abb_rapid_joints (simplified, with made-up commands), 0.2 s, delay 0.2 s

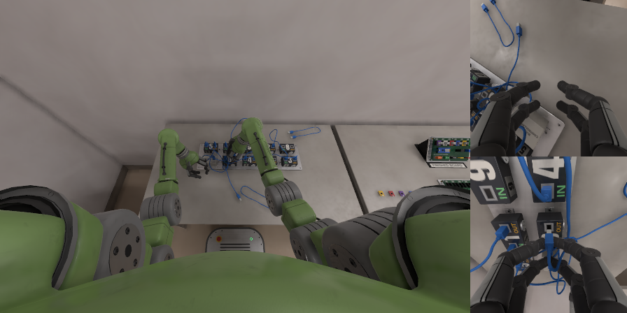R joints -16 6 37 54 55 -109 -127, 536 20 99, 2 37 -93, -100 2 -1, 6, tips 18 -10 145, 18 12 146, -18 4 147, -18 -5 147. L joints 11 -13 61 41 72 -134 -26, 437 174 82, -21 -42 -88, -43 85 -30, 26, tips 19 21 146, 18 -21 147, -18 -22 146, -18 21 146. Torso joints 812. Base. Head 0 60. Camera 102 1 842, 49 0 -87, 0 -100 0
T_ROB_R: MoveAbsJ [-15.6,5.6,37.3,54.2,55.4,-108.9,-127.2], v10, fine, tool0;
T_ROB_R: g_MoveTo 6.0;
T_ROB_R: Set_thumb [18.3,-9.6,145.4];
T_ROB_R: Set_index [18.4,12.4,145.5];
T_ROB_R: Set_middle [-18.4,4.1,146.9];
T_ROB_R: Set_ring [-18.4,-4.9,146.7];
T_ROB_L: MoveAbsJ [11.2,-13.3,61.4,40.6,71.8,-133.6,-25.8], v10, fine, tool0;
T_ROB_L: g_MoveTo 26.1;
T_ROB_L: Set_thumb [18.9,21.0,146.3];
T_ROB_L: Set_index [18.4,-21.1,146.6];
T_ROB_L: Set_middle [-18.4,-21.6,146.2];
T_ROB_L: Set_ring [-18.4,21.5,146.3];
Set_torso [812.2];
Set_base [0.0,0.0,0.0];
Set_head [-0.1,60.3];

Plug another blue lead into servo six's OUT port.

T_ROB_R: MoveAbsJ [-15.7,5.5,36.9,54.4,54.7,-108.0,-127.8], v10, fine, tool0;
T_ROB_R: g_MoveTo 0.0;
T_ROB_R: Set_thumb [18.3,19.3,126.8];
T_ROB_R: Set_index [18.4,-28.4,117.1];
T_ROB_R: Set_middle [-18.4,-38.5,111.2];
T_ROB_R: Set_ring [-18.4,37.7,112.0];
T_ROB_L: MoveAbsJ [11.2,-13.1,61.2,40.4,71.8,-133.6,-25.8], v10, fine, tool0;
T_ROB_L: g_MoveTo 25.9;
T_ROB_L: Set_thumb [18.9,21.1,146.3];
T_ROB_L: Set_index [18.4,-20.6,146.5];
T_ROB_L: Set_middle [-18.4,-21.4,146.1];
T_ROB_L: Set_ring [-18.4,21.3,146.2];
Set_head [-0.2,60.3];
